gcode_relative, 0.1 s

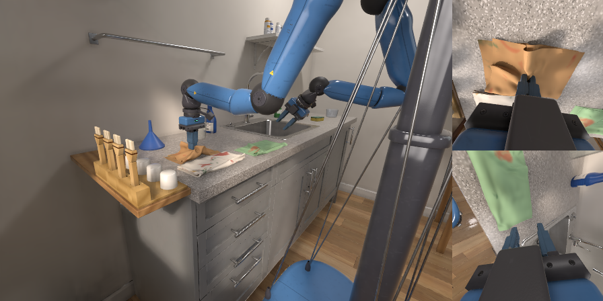R 360 -140 1018, 64 1 -77, 77 2 64, 40. L 547 253 950, 1 0 -100, 2 -100 0, 5. Base. Camera -114 772 1199, 64 -70 -31, -73 -68 1

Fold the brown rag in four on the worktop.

T2 G91 G1 X1.1 Y0.3 Z9.0 A0.0 B-0.2 C0.0 S0.0
